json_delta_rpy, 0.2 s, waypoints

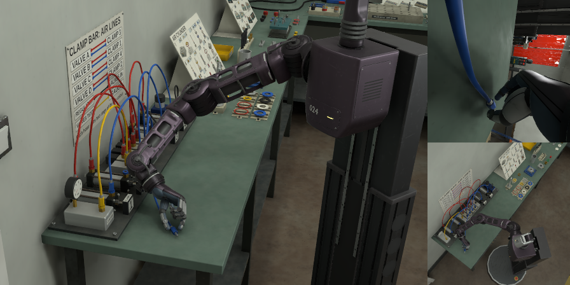R 483 -145 17, 35 66 -67, -90 44 -3, 11, tips 12 23 104, 13 56 106, 6 37 62, -8 34 55, -18 33 50. Base. Camera 1131 990 924, -50 -74 -45, -84 55 3

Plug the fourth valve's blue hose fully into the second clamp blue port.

{"arm": {"position": {"x": 0.0, "y": 0.1, "z": -7.7}, "rotation": {"roll": 0.0, "pitch": 0.1, "yaw": -0.5}, "grip": 0.13, "thumb": {"thumb_x": 0.0, "thumb_y": 0.5, "thumb_z": 0.1}, "index": {"index_x": -0.1, "index_y": -0.5, "index_z": 0.0}, "middle": {"middle_x": 0.0, "middle_y": -0.1, "middle_z": 0.0}, "little": {"little_x": 0.3, "little_y": 0.0, "little_z": 0.1}}}
